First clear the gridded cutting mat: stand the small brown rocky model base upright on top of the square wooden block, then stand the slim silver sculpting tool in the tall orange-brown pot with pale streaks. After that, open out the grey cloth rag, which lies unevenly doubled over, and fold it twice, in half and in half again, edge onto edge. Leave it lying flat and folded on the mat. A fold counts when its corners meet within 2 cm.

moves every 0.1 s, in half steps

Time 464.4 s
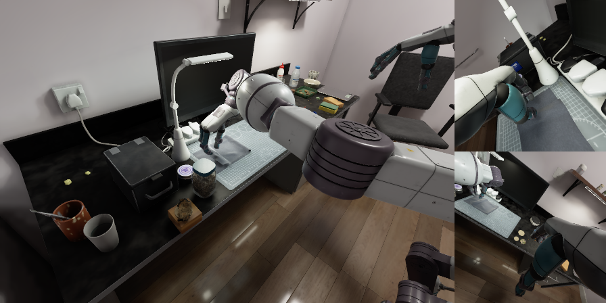C538 R643548414500600500429499570119t521486652i530630654m506630655e748525466 L491617402499600498573502568020t522462653i530422655m506422655e554555314

L513500514
hold
hold
hold
L500506500505500496500
L502512499509500491500
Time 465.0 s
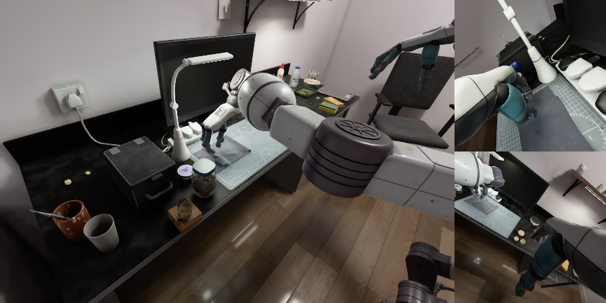C538 R643548414499600500429499570119t521486652i530630654m506630655e748525467 L493617403499600499573501568020t522462653i530422655m506422655e554555315

L501520497512500488500
L502524499512500488500
L500526500508500490500
L500524500506500493500
L500520500
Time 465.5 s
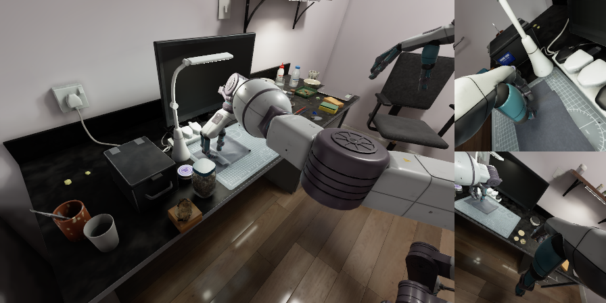C538 R643548414499600500429499570119t521486652i530630654m506630655e748525467 L494623404509599508572487568020t522462653i530422655m506422655e553559312

L500518500
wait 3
L500502500
hold
hold
L499502498
